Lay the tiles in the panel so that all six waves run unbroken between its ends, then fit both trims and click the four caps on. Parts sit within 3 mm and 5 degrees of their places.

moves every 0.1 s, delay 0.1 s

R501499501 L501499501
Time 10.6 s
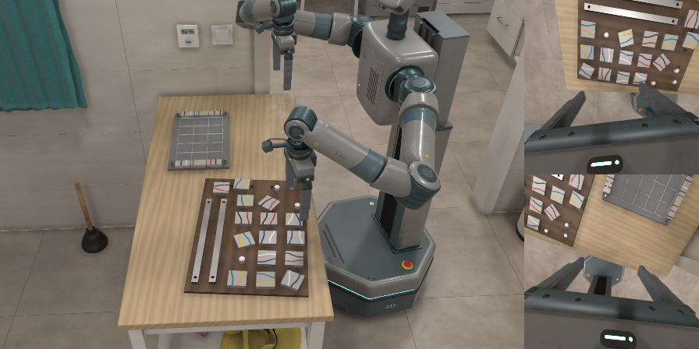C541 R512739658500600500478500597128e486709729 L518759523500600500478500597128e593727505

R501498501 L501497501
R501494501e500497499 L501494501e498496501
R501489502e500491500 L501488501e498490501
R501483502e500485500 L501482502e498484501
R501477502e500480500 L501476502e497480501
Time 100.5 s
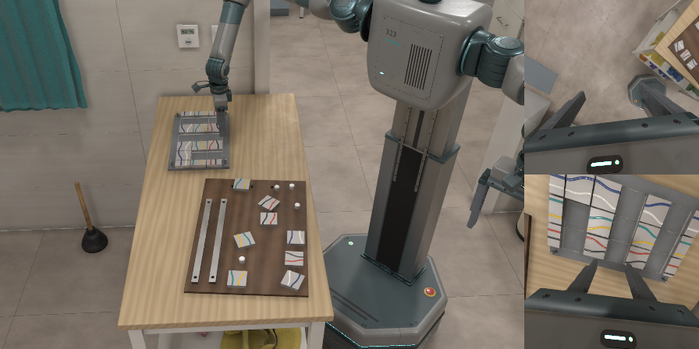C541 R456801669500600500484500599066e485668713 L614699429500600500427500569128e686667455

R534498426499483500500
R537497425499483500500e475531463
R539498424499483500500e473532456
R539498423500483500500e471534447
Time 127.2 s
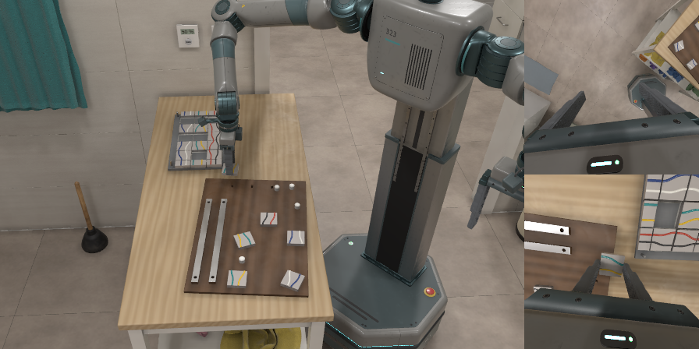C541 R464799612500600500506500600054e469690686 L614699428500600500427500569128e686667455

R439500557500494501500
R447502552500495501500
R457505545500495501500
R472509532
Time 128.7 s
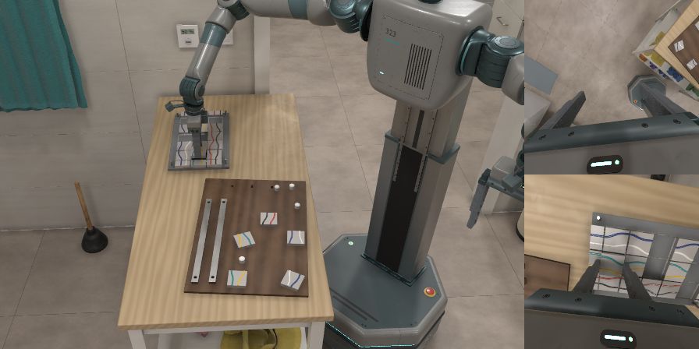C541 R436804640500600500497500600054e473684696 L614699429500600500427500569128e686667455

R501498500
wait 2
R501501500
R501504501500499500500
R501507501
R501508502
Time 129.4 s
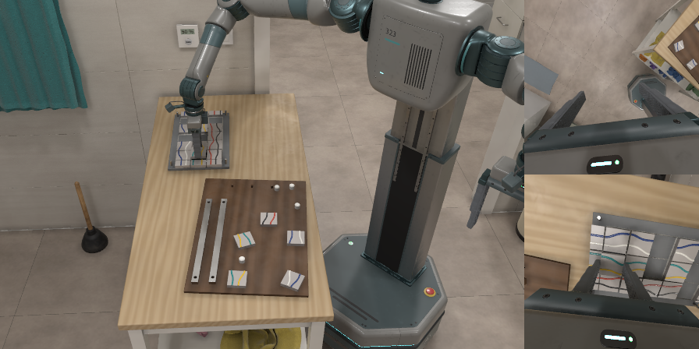C541 R436805640500600500496500600054e473684696 L614699429500600500427500569128e686667455

R501506501
R501504501
hold
R501500500500500500514
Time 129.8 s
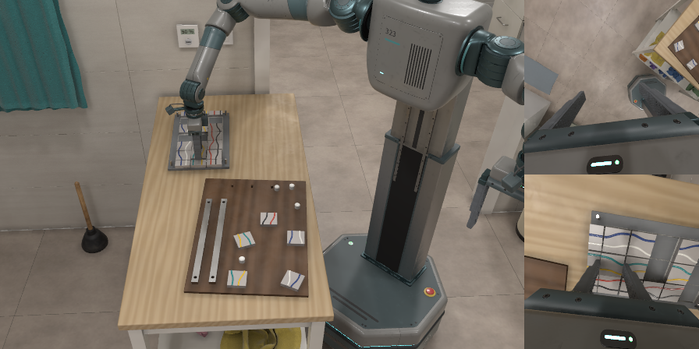C541 R436807641500600500496500600054e473685695 L614699429500600500427500569128e686667455

R501499500500500500503
hold
R501499500
hold
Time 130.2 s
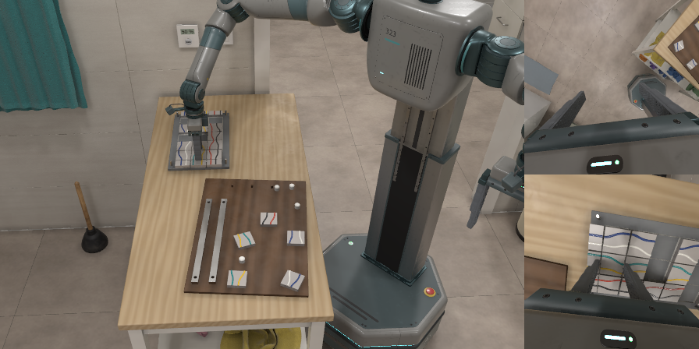C541 R436807640500600500496500600057e473685695 L614699429500600500427500569128e686667455

hold
R501494501
R501488499500500500509
R504481493500499500500
R509480484500497500500
R519483468500493500500e494498491
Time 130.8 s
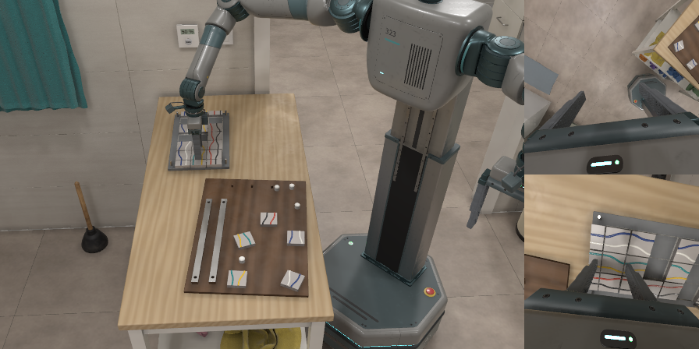C541 R436805640500600500496500600066e473684696 L614699429500600500427500569128e686667455

R528489453500489500500
R535493439500486500500
R539496433500485500500
R540498431500485500500
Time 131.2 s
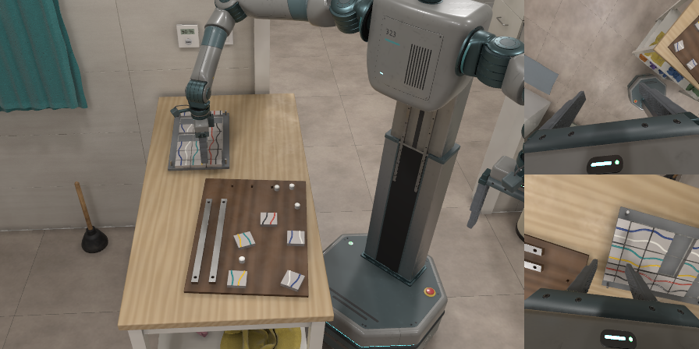C541 R444800626500600500485500599066e471685691 L614699429500600500427500569128e686667455

R540499432500485500500
R540501430500485500500
R540502428500484500500
R541503427500484500500e488524435
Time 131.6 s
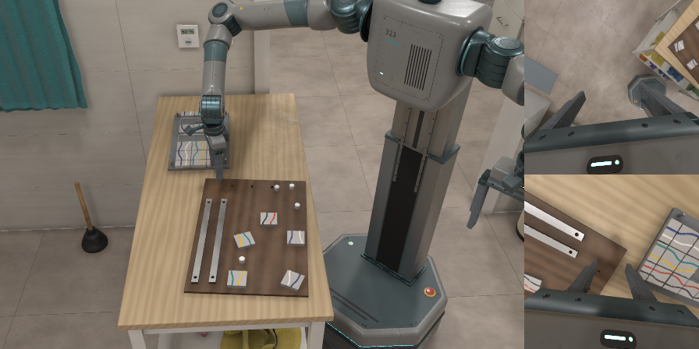C541 R456800602500600500467500595066e465693677 L614699428500600500427500569128e686667455

R541502428499484500500
R543500428499485500500
R544498427500485500500
R545498427500484500500
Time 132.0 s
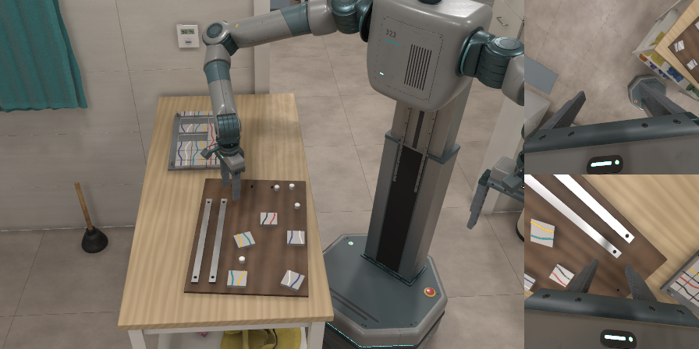C541 R468801579500600500452500588066e462701655 L614699428500600500427500569128e686667455

R545498427500484500500
R544499428499484500500
R543498428499485500500
R540497429499485500500
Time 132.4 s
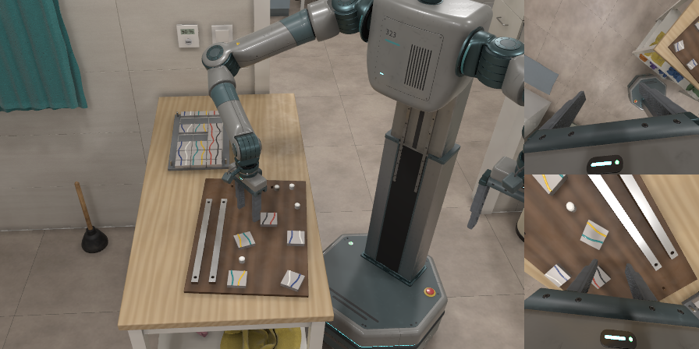C541 R485801551500600501435500576066e463707629 L614699428500600500427500569128e686667455

R539496429500485500500
R538496430500484500500
R538496431499484500500
R538498432499485500500
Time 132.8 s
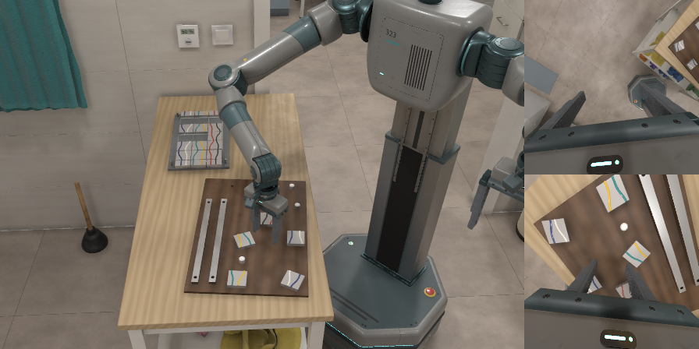C541 R498800526500600501422500563066e471710603 L614699428500600500427500569128e686667455

R537500433499486500500
R533502441499488500500
R527503453499490500500
R517506471499493500500
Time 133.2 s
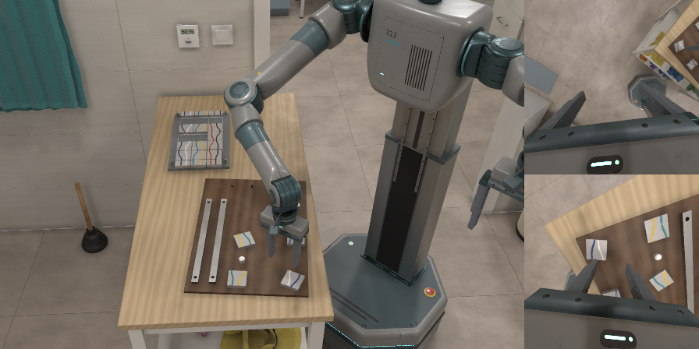C541 R510800502501600501413500549066e483711580 L614699428500600500427500569128e686667455

R509507485
R504506496
R502503499
hold
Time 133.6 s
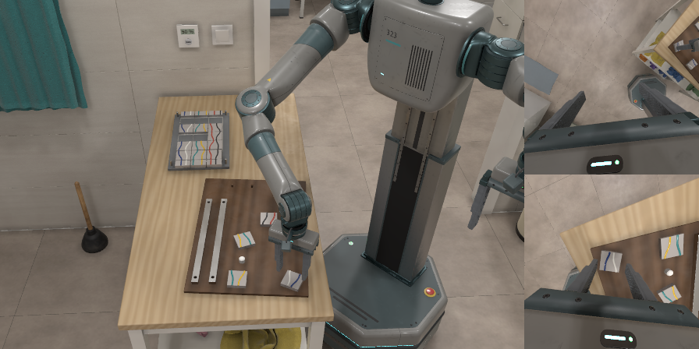C541 R515803494501600501410500543066e490711572 L614699428500600500427500569128e686667455

hold
R501499501
hold
hold
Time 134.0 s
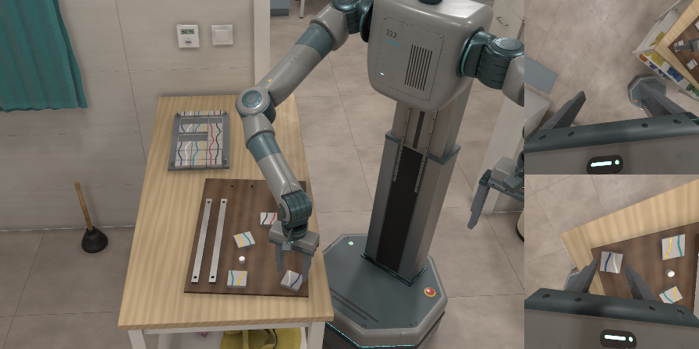C541 R515803494501600501410500543066e490712572 L614699428500600500427500569128e686667455

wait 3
R499499502
R499499503
hold
hold
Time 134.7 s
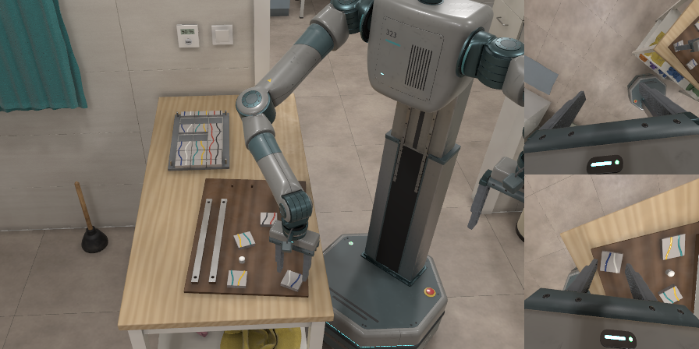C541 R515803494501600500410500543066e490712572 L614699428500600500427500569128e686667455

hold
hold
R501504502
R501510502
R501515502
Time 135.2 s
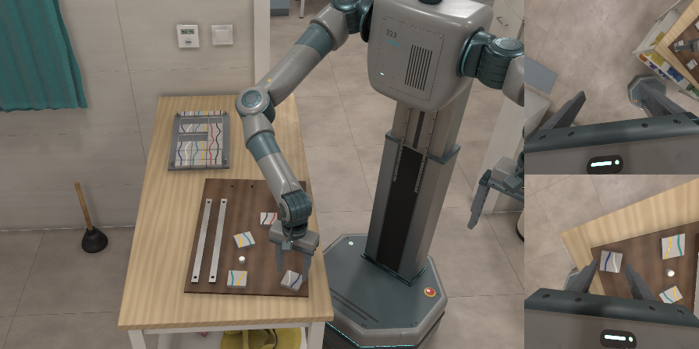C541 R515803494501600500410500543066e490712573 L614699428500600500427500569128e686667455

R501516501
R501513501
R501510501
R500505502
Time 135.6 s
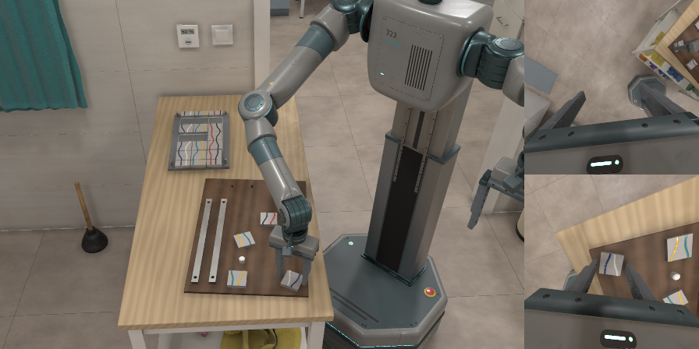C541 R515809494501600501410500543066e492715572 L614699428500600500427500569128e686667455

R500503502
hold
hold
hold
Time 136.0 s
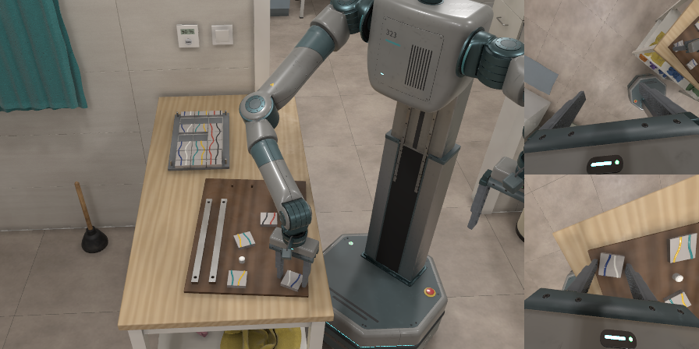C541 R515811495501600501410500543066e493716572 L614699428500600500427500569128e686667455

R501498502499499500480
hold
R500499502
R500499501500500501500
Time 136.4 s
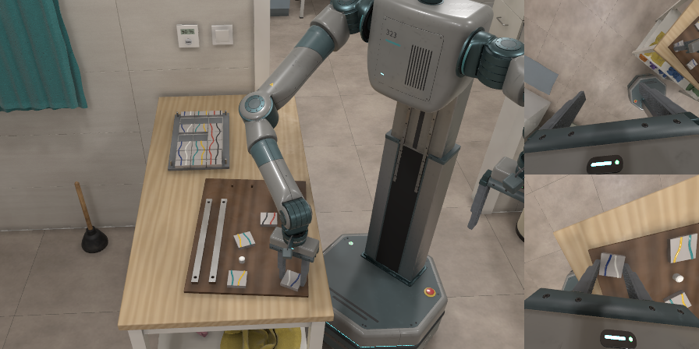C541 R515811495501600500410501543054e492716573 L614699428500600500427500569128e686667455

hold
hold
hold
R500492501
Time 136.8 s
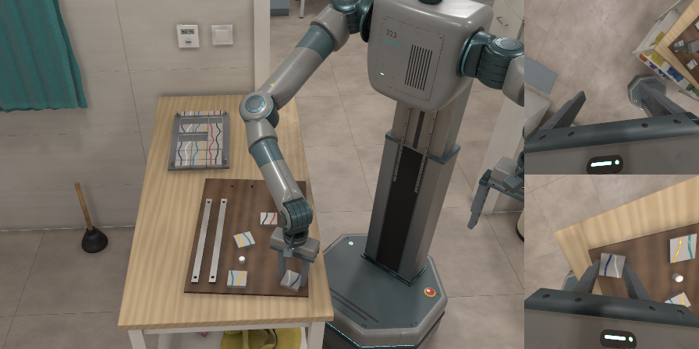C541 R515811495500600500410500543054e493715572 L614699428500600500427500569128e686667455

R500485502500501500500
R497473507500503500500
R492467515500507499500
R483471531500513499500
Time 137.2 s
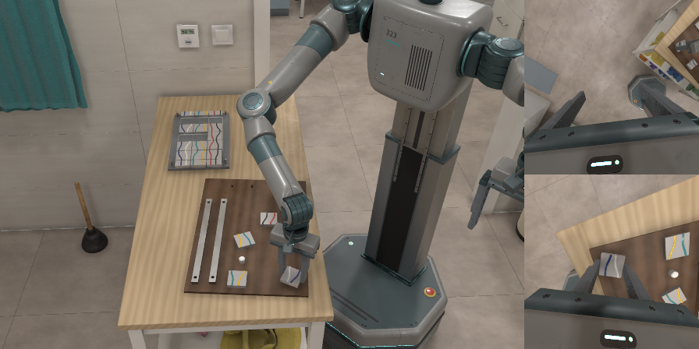C541 R515807495499600500410500544054e491713573 L614699428500600500427500569128e686667455

R473480547500520499500
R466491562500526500500
R462496570500530500500
R461498575501532500500
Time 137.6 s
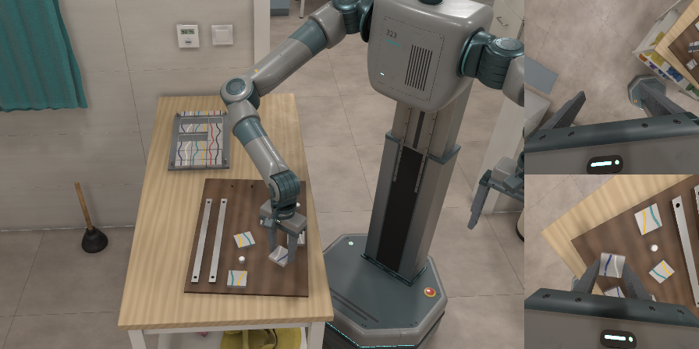C541 R506799511500600499424500564054e479710586 L614699428500600500427500569128e686667455

R460498577501533499500
R459499577501533499500
R458501577501532499500
R458501576500532500500
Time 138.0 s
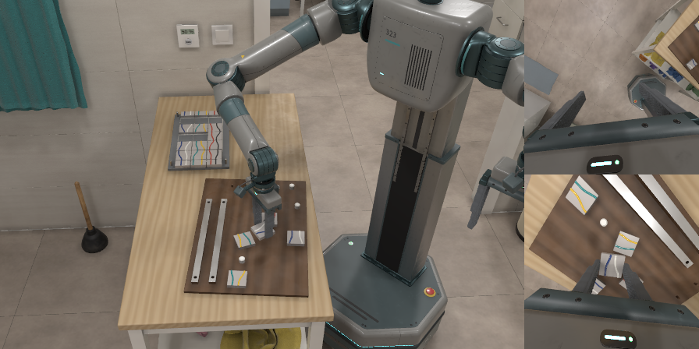C541 R493799537500600500454500589054e467710612 L614699428500600500427500569128e687667455

R458501575500532500500
R458499576500533500500
R458498576501533500500
R458498576501532500500
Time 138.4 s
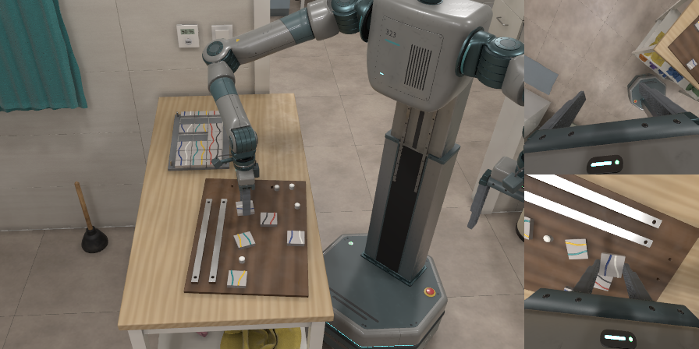C541 R478799562500600499491501600054e463707640 L614699428500600500427500569128e687667455

R459499575500532500500
R460501574500532500500
R460501574500532500500
R459500574501532500500
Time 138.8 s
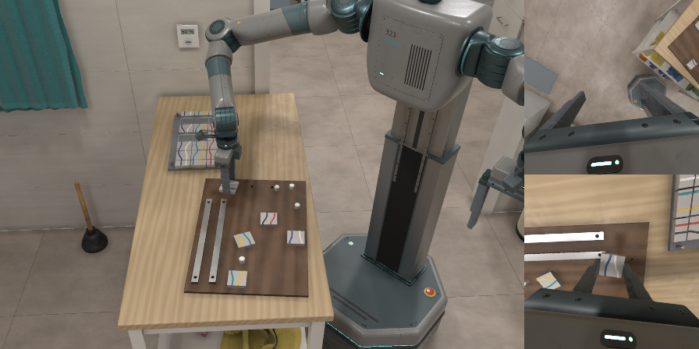C541 R465799588500600500529500596054e464701665 L614699428500600500427500569128e686667455

R459499573501532500500
R459498573500533500500
R459499574500533501500
R459498576500532501500
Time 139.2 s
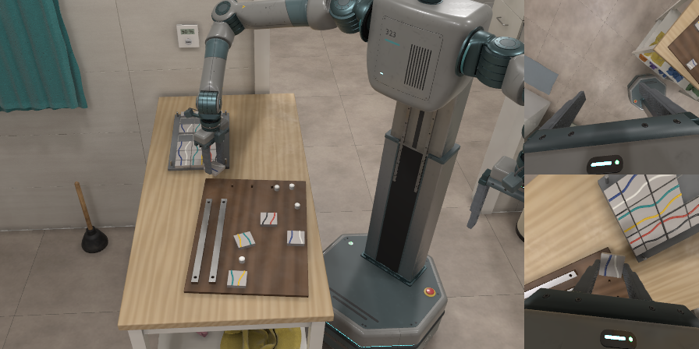C541 R451799613501600500563500578054e469693684 L614699428500600500427500569128e686667455

R460497577500532501500
R459496576500532500500
R458496573500532500500
R458496570500532501500
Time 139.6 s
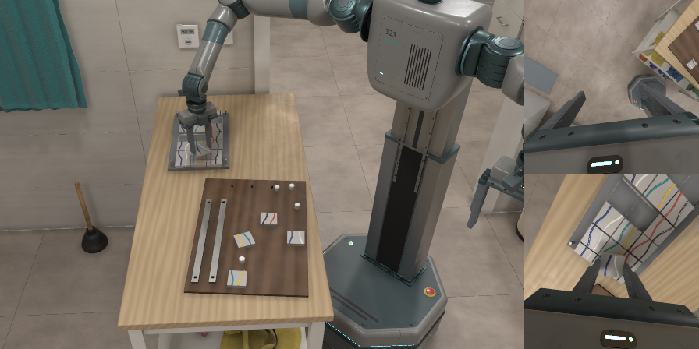C541 R437799639500600500588500548054e474684697 L614699429500600500427500569128e686667455

R461499569501531501500
R466503562501527501500
R473509553501522501500
R481513537500515501500
